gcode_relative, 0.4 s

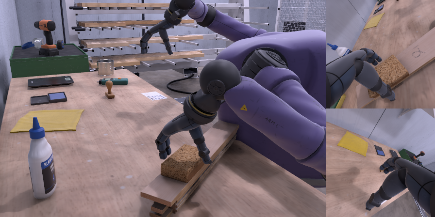R 478 52 234, 0 0 -100, 100 0 0, 83, tips 17 -11 104, 26 92 107, 7 92 107. L 218 515 84, -11 -7 -99, -98 16 10, 83, tips 17 10 105, 26 -90 107, 7 -90 107. Camera 45 1075 389, 35 -88 -32, -93 -37 0

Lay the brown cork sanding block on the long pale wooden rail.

T2 G91 G1 X3.7 Y-1.1 Z43.7 A0.0 B0.0 C0.0 S82.3
